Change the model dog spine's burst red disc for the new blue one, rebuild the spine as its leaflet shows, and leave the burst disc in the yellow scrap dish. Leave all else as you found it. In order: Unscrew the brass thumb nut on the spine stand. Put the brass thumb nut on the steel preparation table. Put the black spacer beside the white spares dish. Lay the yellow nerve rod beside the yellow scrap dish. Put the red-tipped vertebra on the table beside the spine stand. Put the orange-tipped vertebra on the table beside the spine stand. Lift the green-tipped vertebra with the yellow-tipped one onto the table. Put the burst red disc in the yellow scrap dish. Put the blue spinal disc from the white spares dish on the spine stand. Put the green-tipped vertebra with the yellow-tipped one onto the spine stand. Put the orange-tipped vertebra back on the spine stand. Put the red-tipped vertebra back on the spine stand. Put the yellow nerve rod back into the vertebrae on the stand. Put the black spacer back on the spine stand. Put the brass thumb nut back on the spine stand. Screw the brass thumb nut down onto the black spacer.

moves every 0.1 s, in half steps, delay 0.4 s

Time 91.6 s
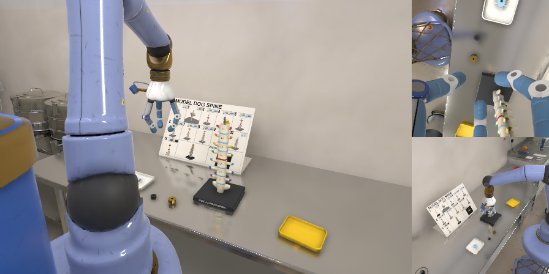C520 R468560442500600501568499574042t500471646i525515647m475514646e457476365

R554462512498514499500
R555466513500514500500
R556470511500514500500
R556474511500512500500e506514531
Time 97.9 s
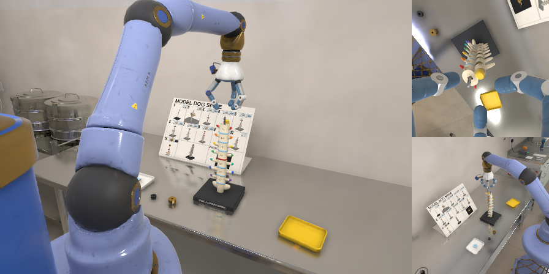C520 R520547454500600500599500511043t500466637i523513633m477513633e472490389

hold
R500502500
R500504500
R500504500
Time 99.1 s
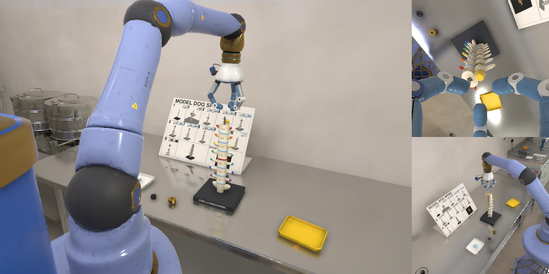C520 R520548454500600500599500512032t500476633i520512633m479512633e472490389

Rt500493504
hold
Rt500493503i498499501m502499501
Rt500493503i498499501
Rt500493503m502499501
Rt500492503i498499501m502499501
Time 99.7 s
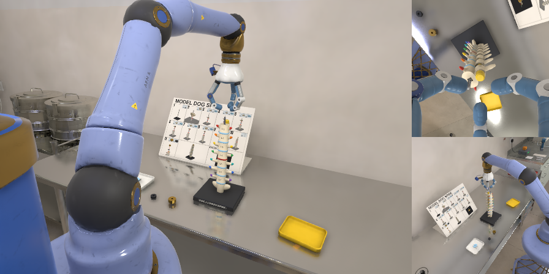C520 R520548454500600500599500511033t500471636i519511634m481511634e472490389

Rt500492502
Rt500492502i498499501m502499501
Rt500493502
Rt500494502m502499501
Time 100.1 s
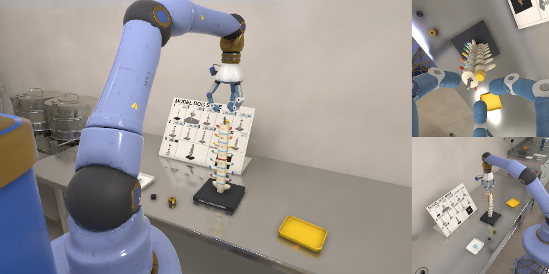C520 R520548454500600500599500511035t500464639i517510635m482510635e472490389

Rt500494502i499500501m501500501
Rt500494501m500500501
R500498500502494494500t500494501i500500501m499500501
R498498499502486490500t500495501i501500501m499500501
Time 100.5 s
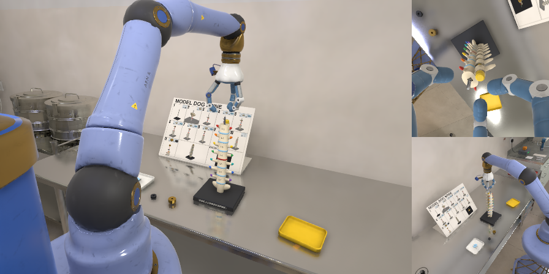C520 R520548454500600500599500511039t500454642i516509636m484509636e472490389

R497496497503478484500t500497501i501500501m499501501
R499496497505472478500t500499501i501500501m499501501
R500498496506468476500t500500502i501500501m499501501
R498498495508468477500t500501502m499500501
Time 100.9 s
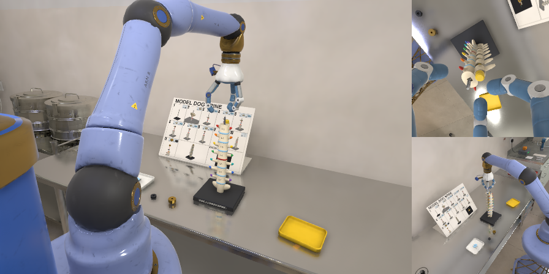C520 R520548454503600501599497514044t500445644i515509637m485509637e471489388

R496500494508468477500t500503501i501501501m499500501
R496502494510468478500t500501501m499500501
R495504496511468479500i501501501
R495506496513470480500m499501501
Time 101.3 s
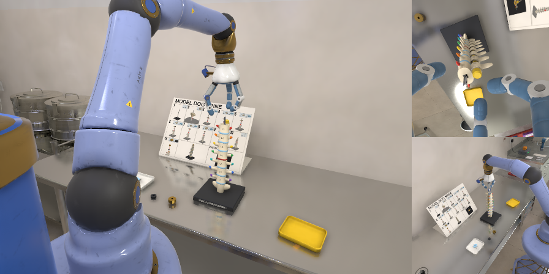C520 R520548453516598506593482534047t500443646i516509638m484510638e465483380

R496506494513470480500t500498500i501500501
R497508492515468480500m499501501
R499510493517468481500t500498500i501500501
R499510493518468484500m499500501
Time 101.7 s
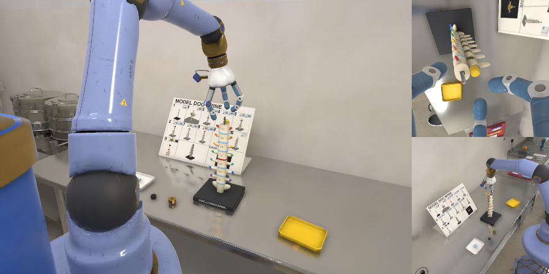C520 R520548452527595517580468550047t500445647i517510639m483510639e463479372

R499510493517468486500i500501501
R499512493517470486500t500499500i500501501
R501512494519470486500m500501501
R502510496521468487500i501500501m500501501
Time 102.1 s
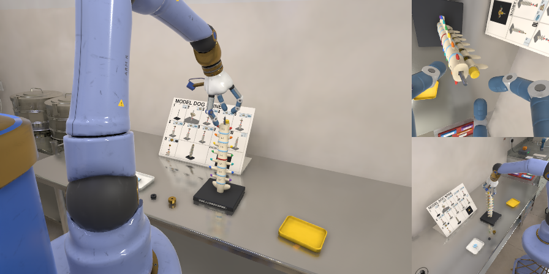C520 R520550452535587534562451562050t500443647i518510640m482511640e463475360

R502506496517474490500i501500501m499501501
R502504496514482493500m499500501
R500502500508490497500i501501501m499500501
Ri501501501
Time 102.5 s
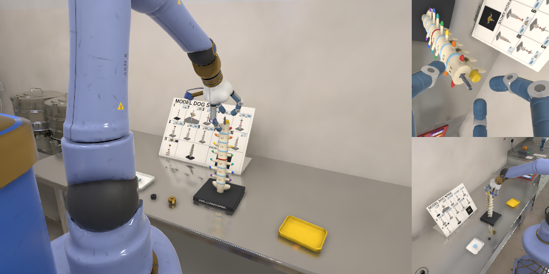C520 R520553451533578553541438566052t500442647i518511641m481511641e466473351

Rm499501501
Ri501501501
Rm499501501
hold
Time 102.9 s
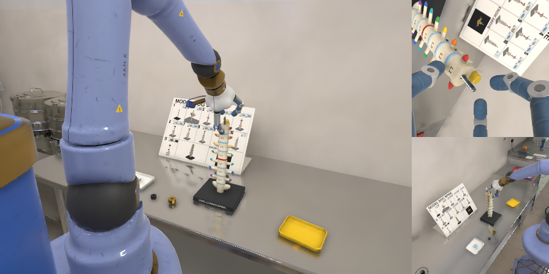C520 R520553451529570565529429564053t500442647i520511642m480512643e467472347

Rt500499501i501500501
Rm499500501
Rt500499500i501500501
Rt500497499i501501501m499501501
Rt500498500i501501501m499501501
Ri501501501m499501501
Ri501501501m499501501
Rt500499500i501501501m499501501
Ri502501501
hold
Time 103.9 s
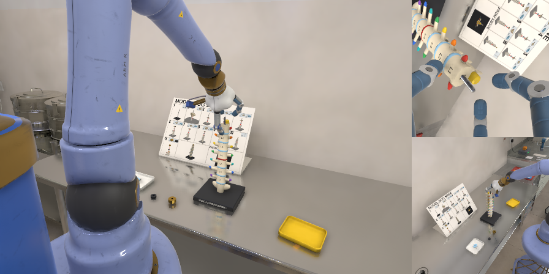C520 R520554451529570565528429564061t500439648i523513645m477514646e467472347

Rt500499500
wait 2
R500502500t500491500
R498506499
R498510499t500491500
R498514499t500491499
R498516499t500491499
R498514499t500491498
R500514500t500491497
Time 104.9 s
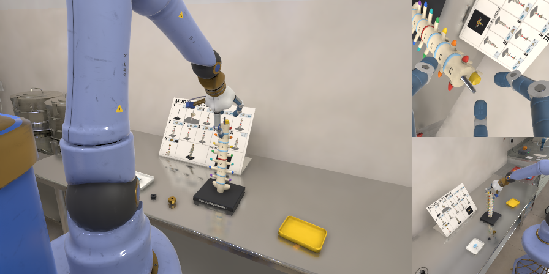C520 R520554451529570565528429564069t500429648i525514646m476514646e467472347

R499514502t500494498
R499512502
R500508500
hold
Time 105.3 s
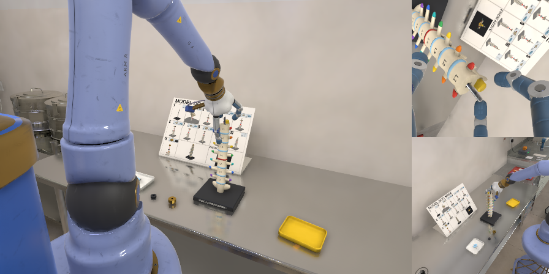C520 R520557451529570565528429564076t500419647i525514646m476514646e467472348

hold
hold
Rt500498499
hold
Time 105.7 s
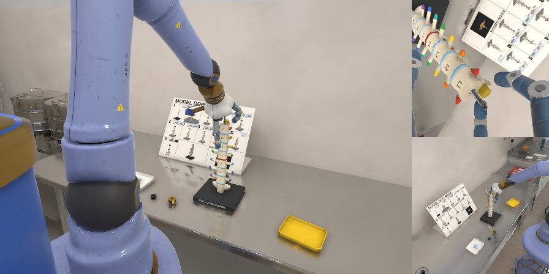C520 R520560451529570565528429564080t500413645i525514646m476514646e467473350

hold
R502500501t500499500
hold
Rt500499499
R500500500t500498499
hold
Rt500499500i498498501m502498501
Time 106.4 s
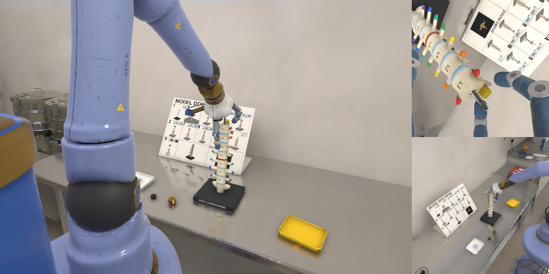C520 R520560451529570565528429564081t500411644i525514646m476514646e467473350

hold
Rm502498501
Ri497499500m503499500
Ri497499501m503499501
Rm503499500
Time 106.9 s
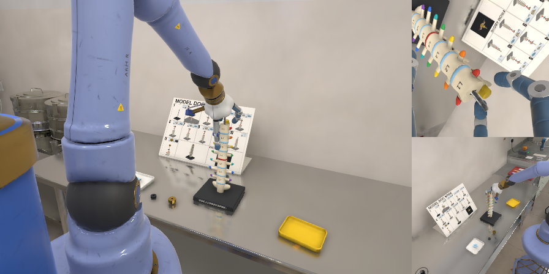C520 R520560451529570565528429564082t500409643i525514647m476514647e467473351

Ri497498500m503498500
Ri496498499m504497499
Ri496497499
Ri496498499m504498499
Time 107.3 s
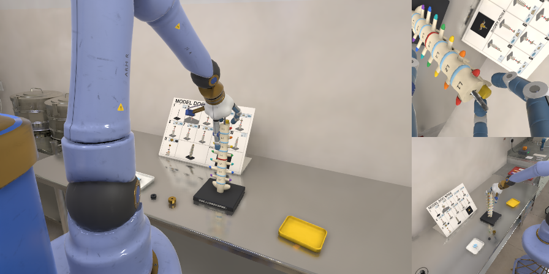C520 R520560451529570565528429564077t500409643i521512648m479512648e467473351

Ri496498499m504498499
Ri497498499
hold
Ri498499500m502499500
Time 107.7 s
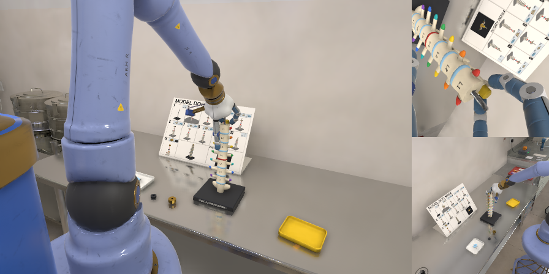C520 R520560451529570565528429564071t500409643i517510647m483510647e467473351

Ri497498500m503498500
R500496500
R500490500i496498499m504497499
R497482501i495498498m504498498
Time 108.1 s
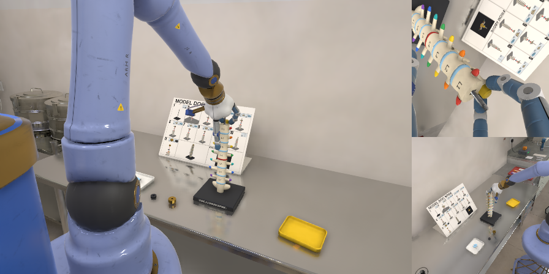C520 R520560451529570565528429564067t500409643i515508647m486508647e467473351

R497476501i496500498m503500498
R500476500i497502499m501502499
R502478501
R502480501
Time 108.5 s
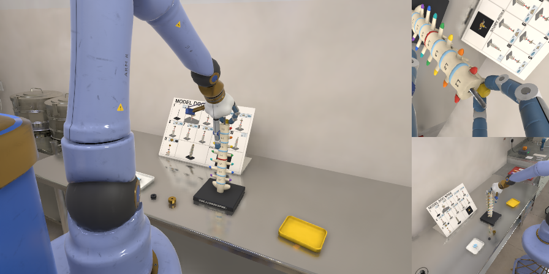C520 R520559451529570565528429564065t500409643i514507647m486507647e467473350

R502484501
hold
hold
R500500500
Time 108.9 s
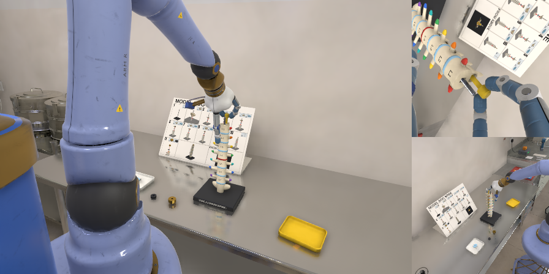C520 R520554451529570565528429564067t500409643i513508647m485508647e467472347

hold
R500498500
R500494500
R500490500
R500484500
R500476500
